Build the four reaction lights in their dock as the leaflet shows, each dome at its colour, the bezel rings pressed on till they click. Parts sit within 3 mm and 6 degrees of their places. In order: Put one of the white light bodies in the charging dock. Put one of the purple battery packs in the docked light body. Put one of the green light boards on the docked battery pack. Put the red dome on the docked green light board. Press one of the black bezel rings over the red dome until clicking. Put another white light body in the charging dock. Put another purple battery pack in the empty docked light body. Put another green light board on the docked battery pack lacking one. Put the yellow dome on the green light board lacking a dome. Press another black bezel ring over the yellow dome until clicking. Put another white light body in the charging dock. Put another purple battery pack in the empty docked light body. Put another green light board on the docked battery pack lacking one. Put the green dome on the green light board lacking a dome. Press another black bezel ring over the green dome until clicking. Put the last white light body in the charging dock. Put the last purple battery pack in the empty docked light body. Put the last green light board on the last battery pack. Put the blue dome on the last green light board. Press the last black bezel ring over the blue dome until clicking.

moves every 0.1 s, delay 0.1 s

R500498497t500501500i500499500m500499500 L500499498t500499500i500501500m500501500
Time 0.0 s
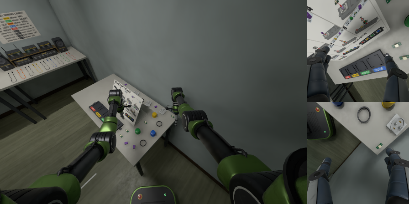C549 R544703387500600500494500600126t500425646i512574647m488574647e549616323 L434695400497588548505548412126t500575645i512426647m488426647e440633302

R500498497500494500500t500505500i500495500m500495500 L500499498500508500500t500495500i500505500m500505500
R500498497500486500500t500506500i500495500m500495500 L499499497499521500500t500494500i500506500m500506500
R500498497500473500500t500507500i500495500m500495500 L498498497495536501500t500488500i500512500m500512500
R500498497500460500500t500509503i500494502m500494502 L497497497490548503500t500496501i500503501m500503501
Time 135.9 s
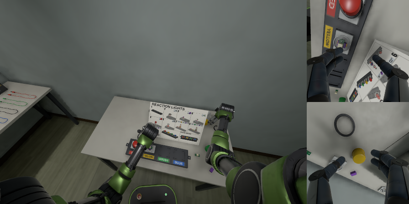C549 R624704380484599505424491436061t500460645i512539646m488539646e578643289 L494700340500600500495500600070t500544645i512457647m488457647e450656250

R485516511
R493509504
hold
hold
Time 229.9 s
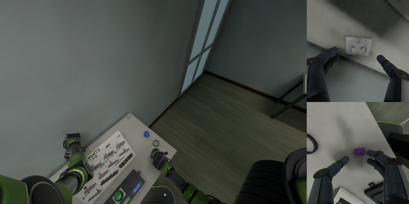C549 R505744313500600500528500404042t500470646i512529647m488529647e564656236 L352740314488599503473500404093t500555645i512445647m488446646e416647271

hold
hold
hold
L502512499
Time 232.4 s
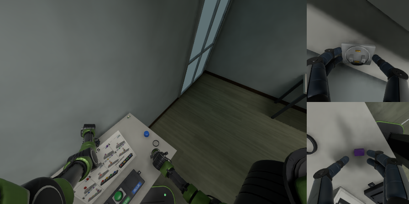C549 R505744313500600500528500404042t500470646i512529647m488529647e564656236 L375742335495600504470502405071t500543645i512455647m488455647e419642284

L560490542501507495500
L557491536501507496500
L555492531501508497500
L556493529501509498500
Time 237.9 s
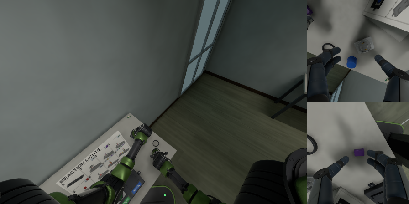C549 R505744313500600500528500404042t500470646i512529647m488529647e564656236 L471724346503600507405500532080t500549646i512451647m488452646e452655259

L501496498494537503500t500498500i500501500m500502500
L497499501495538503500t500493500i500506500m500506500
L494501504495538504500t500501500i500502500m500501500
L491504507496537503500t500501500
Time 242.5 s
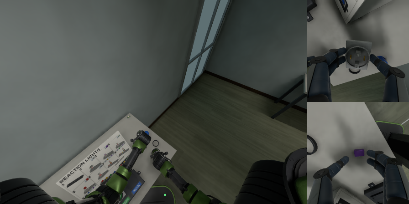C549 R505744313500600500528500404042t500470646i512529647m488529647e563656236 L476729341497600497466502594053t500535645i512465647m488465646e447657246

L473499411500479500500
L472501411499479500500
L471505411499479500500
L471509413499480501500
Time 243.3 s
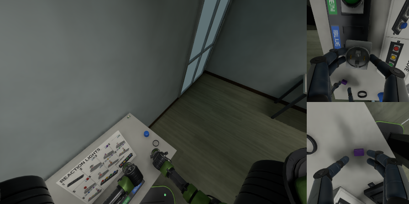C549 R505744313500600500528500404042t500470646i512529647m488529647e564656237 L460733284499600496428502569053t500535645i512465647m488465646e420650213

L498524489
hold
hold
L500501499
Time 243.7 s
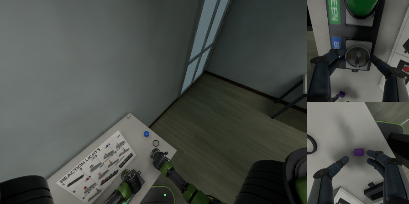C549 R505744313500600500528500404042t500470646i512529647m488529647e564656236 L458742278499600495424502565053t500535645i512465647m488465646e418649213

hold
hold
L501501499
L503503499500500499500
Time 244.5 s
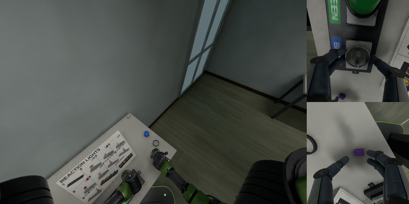C549 R505744313500600500528500404042t500470646i512529647m488529647e564656236 L459744278500600495424503565053t500535645i512465647m488465646e418650214

hold
hold
L502500500
L503500500
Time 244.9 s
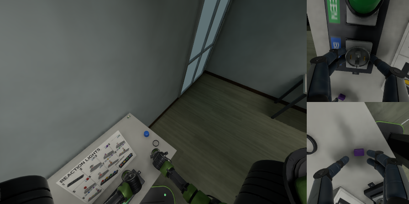C549 R505744313500600500528500404042t500470646i512529647m488529647e564656237 L459744278500600495424503565053t500535645i512465647m488465647e418650214

hold
hold
hold
R503508499500501500500
R504516498
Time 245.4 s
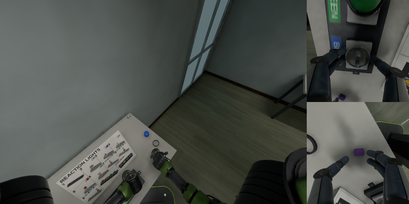C549 R505744313500600500528500404042t500470646i512529647m488529647e564656237 L460745278500600495424503565053t500535645i512465647m488465647e418650215

R504515498
R503509498
hold
R501501499
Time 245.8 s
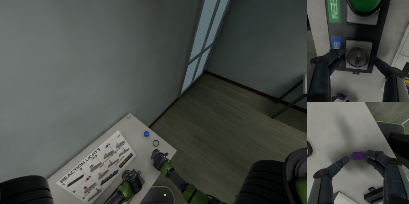C549 R506748313500600500527500404042t500470646i512529647m488529647e563656237 L460745278500600495424503565053t500535645i512465647m488465647e418650215

hold
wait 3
R500500501
hold
hold
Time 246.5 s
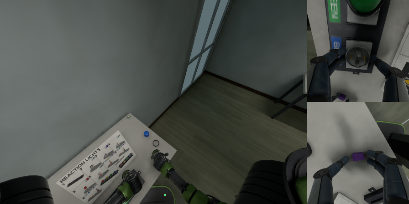C549 R506748313500600500527500404042t500470646i512529647m488529647e563656237 L460745278500600495424503565053t500535645i512465647m488465647e418650215

R501500500
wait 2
R501500499500501501500 L501501500t500493499i500506499m500506499
R501501498t500504500i500495500m500495500 L501503500t500499500i500501500m500501500
Rt500508500i500492500m500492500 Lt500501500i500498500m500498500
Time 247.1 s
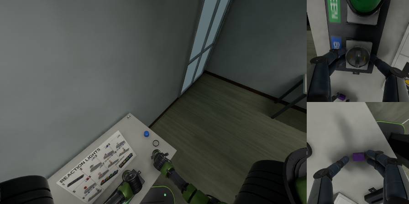C549 R506749313500600500527500404042t500470646i512529647m488529647e563656237 L460745278500600495424503565053t500535645i512465647m488465647e418650215

Rt500505499i500496499m500496499 Lt500502500i500497500m500497500
Rt500503500i500497500m500496500 Lt500504500i500496500m500496500
Rt500503500i500498500m500498500 Lt500506500i500495500m500495500
Rt500506499i500495499m500495499 Lt500506500
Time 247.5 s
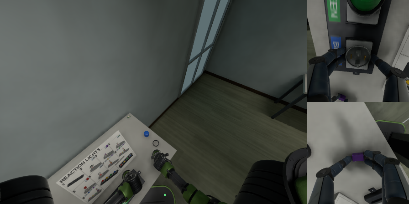C549 R506749313499600500526500403029t500476645i512523647m488523647e563656237 L460745278500600495424503565060t500538645i512462647m488462647e418650215

Rt500503500i500497500m500496500 Lt500506501
Rt500503499i500497499m500497499
Rt500508497i500493498m500493498
Rt500514494i500489496m500489496 Lt500502500
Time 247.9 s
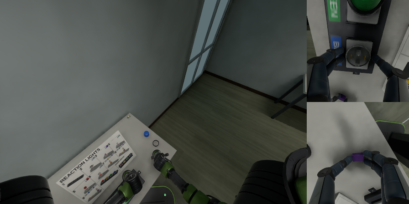C549 R506749313499600500526500403025t500479645i512521646m488520647e563656237 L460745278500600496424503565068t500544646i512459647m488459647e418650215

Rt500514495m500489496 L499498500
Ri500489497 L500487500
Rm500488496 L502472504t500500499
L508457516499502500500t500498500
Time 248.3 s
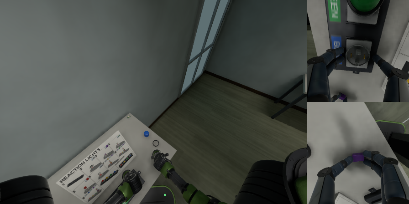C549 R506749312499600500526500403022t500481644i512520646m488520646e563656237 L460743278500600495424503565069t500545646i512459647m488459647e418650215

L515449531500504500500t500497500i500501500m500501500
L522457551500506500500t500496500i500503500m500503500
R501500500 L525470567501508500500t500498500i500501500m500501500
L523485578501509501500t500496500i500503500m500503500
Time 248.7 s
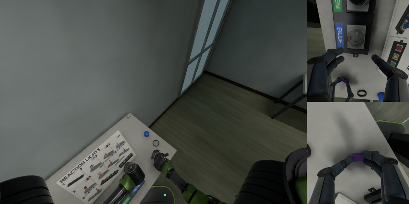C549 R506749313499600500526500403022t500481644i512520646m488520646e563656237 L465729289500600495427504569064t500542645i512460647m488460647e422651215

L518493582502509501500t500499500i500501500m500501500
L511497584502509500500
L504498584503509500500
L498499584503509500500
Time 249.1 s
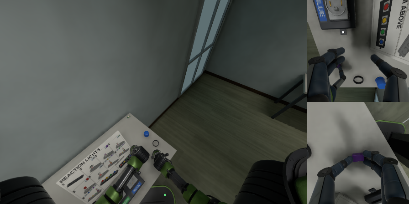C549 R506749312499600500526500403022t500481644i512520646m488520646e563656237 L470727312499600496434503575062t500540645i512461647m488461647e437656229

R499497498 L493499583503509500500
R497485497500499500500 L486498583503509500500
R492471493500497500500 L479498583503509499500
R475462482500491500500 L473498581503508499500
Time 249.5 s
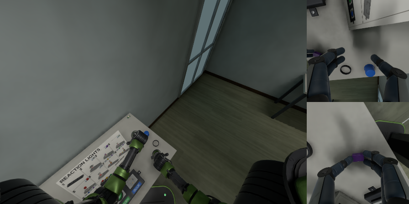C549 R506747312499600500527500404022t500481644i512520646m488520646e563656236 L468727343500600498443501582062t500540645i512461647m488461647e447657247

R457461469500485500500 L468498577502508500500
R442468458500479500500 L464500569502507500500
R434477451500476500500 L464502561501507500500
R429486448500474500500 L469506547501505500500
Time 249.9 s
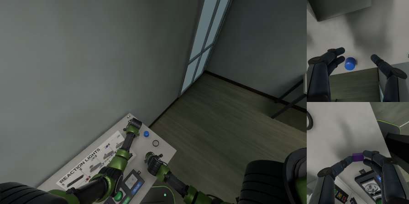C549 R493735303500600501542501409022t500481644i512520646m488520646e567656236 L457726367500600499450501587062t500540645i512461647m488461647e450653267

R427492447499474500500 L477508533501504500500
R431496449499475500500 L486507518
R436499453499477500500 L493503508
R451504462499482500500
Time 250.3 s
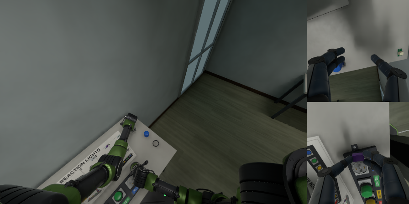C549 R470732286500600501566501425022t500481644i512520646m488520646e562657243 L450729378500600499454501589062t500540645i512461647m488461647e449648280

R465509473499487501500
R481508484
hold
R497502497
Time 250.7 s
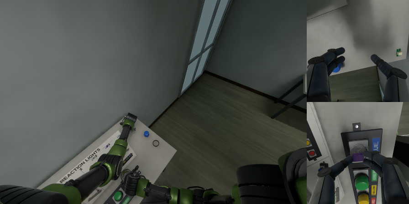C549 R460735279500600501576500435022t500481644i512520646m488520646e554657247 L450729379500600500454500589062t500540645i512461647m488461647e449648281

hold
hold
hold
hold
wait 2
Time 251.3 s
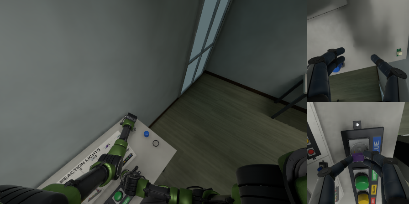C549 R459735278500600500576500435022t500481644i512520646m488520646e554657247 L450729379500600500454500589062t500540645i512461647m488461647e449648281

hold
R502506498499499499500 L501499498
R503512498498499498500
R503512498
hold
R501502499500499499500
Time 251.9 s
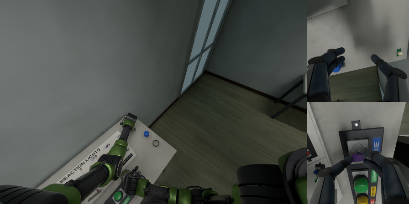C549 R460738278501600499577498436022t500481644i512520646m488520646e553657247 L450729378500600500454500589062t500540645i512461647m488461647e449648280

hold
hold
R501502499500500500500t500512496i500489496
R501501498
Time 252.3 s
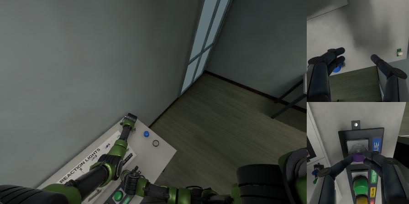C549 R459738278502600498577498436022t500481644i512520646m488520646e552657247 L450729378500600500454500589062t500540645i512461647m488461647e449648280

R501500497
R502499496
R502500497
hold
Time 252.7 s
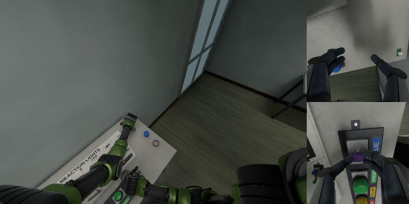C549 R460738277502600498577498436022t500480644i512520646m488519646e553657247 L450729378500600500454500589062t500540645i512461647m488461647e449648280

hold
R500500499
R500501499
hold
hold
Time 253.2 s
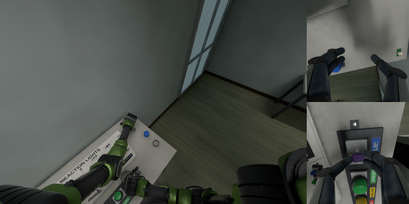C549 R460738277502600498577498436022t500480644i512520646m488519646e553657247 L450729378500600500454500589062t500540645i512461647m488461647e449648280

hold
R499505500499499499500
R498510501498499498500
R498510501
hold
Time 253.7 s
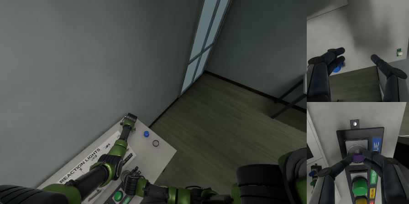C549 R460740277503600497577496437022t500480644i512520646m488519646e551657247 L450729378500600500454500589062t500540645i512461647m488461647e449648280

hold
hold
hold
R502501498500501500500
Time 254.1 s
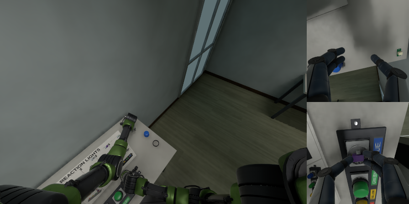C549 R459741278503600497577495437022t500481644i512520646m488520646e550657248 L450729378500600500454500589062t500540645i512461647m488461647e449648281

R503500498500503500500
R503501498
R502502498
hold
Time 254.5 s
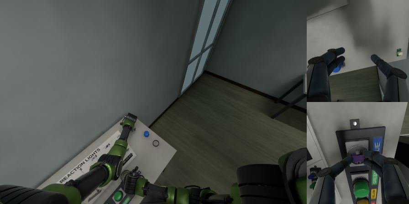C549 R459741277503600497576496435022t500481644i512520646m488519646e551657247 L450729378500600500454500589062t500540645i512461647m488461647e449648280

hold
hold
R503502498
R504501498500499499500
R504502498
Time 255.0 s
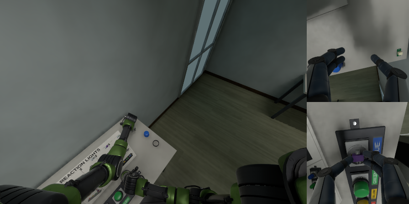C549 R460741277503600497576496435022t500481644i512520646m488519646e551657247 L450729378500600500454500589062t500540645i512461647m488461647e449648280

R502502498
hold
hold
hold
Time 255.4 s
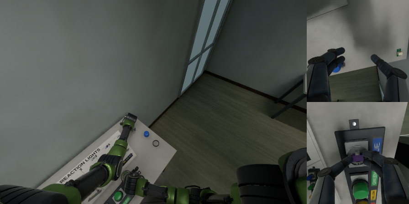C549 R460741277504600497576495436022t500480644i512519646m488519646e551657247 L450729378500600500454500589062t500540645i512461647m488461647e449648280

R501499498
Rt500509497i500492497m500492497
R501498498t500503499i500497499m500497499
Rt500499500i500501500m500501500
Rt500498500i500502500m500502500
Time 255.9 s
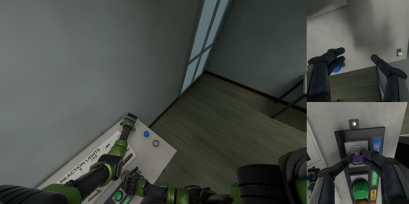C549 R460741277504600497576495436023t500479644i512520646m488519646e551657247 L450729378500600500454500589062t500540645i512461647m488461647e449648280

Rt500498500i500503500m500503500
hold
L499498499
L492489497500498500500
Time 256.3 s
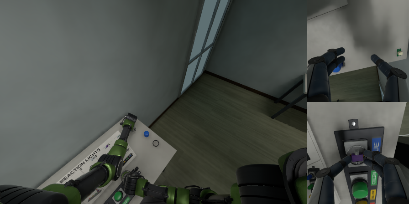C549 R460741277504600497576495436028t500476645i512522646m488522646e551657247 L450729378500600500454500589062t500540645i512461647m488461647e449648280

L481479492500496500500
L462476485500491500500
L444480477500486500500
L430488470500483500500
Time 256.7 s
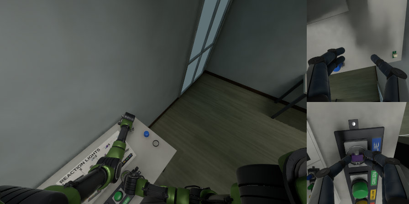C549 R460741277504600497576495436029t500476645i512523646m488522646e551657247 L445724376500600500450500587062t500540645i512461647m488461647e447650277

L424495466500482500500
L422498463500481500500
R501498500 L423498460500481501500
R502485500m500501500 L425498456500480501500
